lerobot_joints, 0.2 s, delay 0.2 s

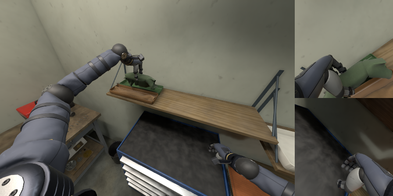R joints 57 52 -86 103 25 -41 59, 567 -189 1047, 15 5 -99, 94 30 15, 38, tips 15 21 124, 21 73 126, 4 73 125, -12 73 121, -27 75 109. L joints 93 56 -69 84 66 -68 27, 678 363 1421, 25 0 -97, -97 0 -25, 39, tips 19 -2 124, 21 -57 127, 7 -55 128, -12 -54 122, -28 -88 110. Torso joints 938. Base. Head 26 34. Camera 130 39 1668, 74 36 -57, 44 -90 0
{"right_j1.pos": 57.0, "right_j2.pos": 51.6, "right_j3.pos": -85.8, "right_j4.pos": 102.6, "right_j5.pos": 24.6, "right_j6.pos": -41.4, "right_j7.pos": 59.5, "right_grip.pos": 39, "right_thumb_x.pos": 15.0, "right_thumb_y.pos": 20.5, "right_thumb_z.pos": 124.1, "right_index_x.pos": 21.0, "right_index_y.pos": 73.2, "right_index_z.pos": 125.5, "right_middle_x.pos": 3.8, "right_middle_y.pos": 73.2, "right_middle_z.pos": 125.0, "right_ring_x.pos": -12.1, "right_ring_y.pos": 73.4, "right_ring_z.pos": 121.2, "right_little_x.pos": -27.1, "right_little_y.pos": 75.5, "right_little_z.pos": 109.4, "left_j1.pos": 93.4, "left_j2.pos": 56.3, "left_j3.pos": -68.7, "left_j4.pos": 83.6, "left_j5.pos": 66.0, "left_j6.pos": -68.0, "left_j7.pos": 27.2, "left_grip.pos": 40, "left_thumb_x.pos": 19.0, "left_thumb_y.pos": -2.3, "left_thumb_z.pos": 124.4, "left_index_x.pos": 21.4, "left_index_y.pos": -57.2, "left_index_z.pos": 127.4, "left_middle_x.pos": 7.5, "left_middle_y.pos": -54.9, "left_middle_z.pos": 127.8, "left_ring_x.pos": -12.4, "left_ring_y.pos": -53.6, "left_ring_z.pos": 122.2, "left_little_x.pos": -28.1, "left_little_y.pos": -87.6, "left_little_z.pos": 109.7, "t1.pos": 938.3, "forward.pos": 0.0, "left.pos": 0.0, "turn_left.pos": 0.0, "pan.pos": 25.9, "tilt.pos": 34.5}

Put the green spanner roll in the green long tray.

{"right_j1.pos": 56.9, "right_j2.pos": 51.6, "right_j3.pos": -85.8, "right_j4.pos": 102.6, "right_j5.pos": 24.6, "right_j6.pos": -41.3, "right_j7.pos": 59.5, "right_grip.pos": 39, "right_thumb_x.pos": 15.1, "right_thumb_y.pos": 20.5, "right_thumb_z.pos": 124.0, "right_index_x.pos": 21.0, "right_index_y.pos": 73.1, "right_index_z.pos": 125.6, "right_middle_x.pos": 4.1, "right_middle_y.pos": 73.3, "right_middle_z.pos": 124.9, "right_ring_x.pos": -12.1, "right_ring_y.pos": 73.5, "right_ring_z.pos": 121.1, "right_little_x.pos": -27.0, "right_little_y.pos": 75.7, "right_little_z.pos": 108.9, "left_j1.pos": 93.7, "left_j2.pos": 55.1, "left_j3.pos": -68.6, "left_j4.pos": 81.0, "left_j5.pos": 65.9, "left_j6.pos": -67.9, "left_j7.pos": 26.2, "left_grip.pos": 25, "left_thumb_x.pos": 18.1, "left_thumb_y.pos": -45.8, "left_thumb_z.pos": 116.3, "left_index_x.pos": 19.1, "left_index_y.pos": -31.7, "left_index_z.pos": 116.5, "left_middle_x.pos": 5.3, "left_middle_y.pos": -40.0, "left_middle_z.pos": 120.5, "left_ring_x.pos": -12.2, "left_ring_y.pos": -49.4, "left_ring_z.pos": 119.9, "left_little_x.pos": -27.7, "left_little_y.pos": -89.6, "left_little_z.pos": 108.7, "t1.pos": 938.4, "forward.pos": 0.0, "left.pos": 0.0, "turn_left.pos": 0.0, "pan.pos": 25.7, "tilt.pos": 34.5}
